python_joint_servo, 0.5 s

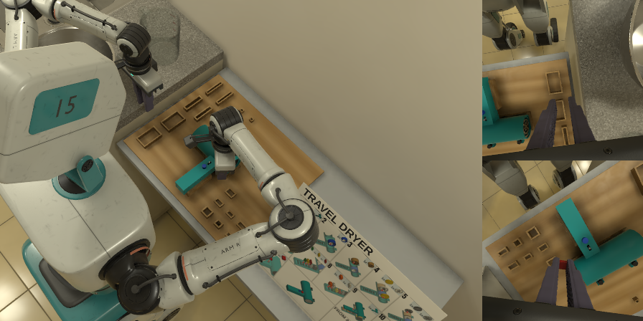R joints 109 22 -106 106 -75 77 -63, 399 -53 109, 0 0 -100, 60 80 0, 13. L joints 114 59 -101 126 106 -91 69, 351 229 157, 0 1 -100, -5 100 1, 23. Torso joints 363. Base. Camera 7 -468 1279, 35 31 -89, 76 -64 7
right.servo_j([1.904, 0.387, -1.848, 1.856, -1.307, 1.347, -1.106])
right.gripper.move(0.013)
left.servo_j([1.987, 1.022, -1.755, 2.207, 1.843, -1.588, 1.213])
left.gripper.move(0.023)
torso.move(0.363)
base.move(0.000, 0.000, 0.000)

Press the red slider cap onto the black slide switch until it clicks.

right.servo_j([1.876, 0.347, -1.813, 1.818, -1.317, 1.373, -1.474])
right.gripper.move(0.000)
left.servo_j([1.989, 1.022, -1.753, 2.206, 1.845, -1.590, 1.213])
left.gripper.move(0.022)
torso.move(0.362)
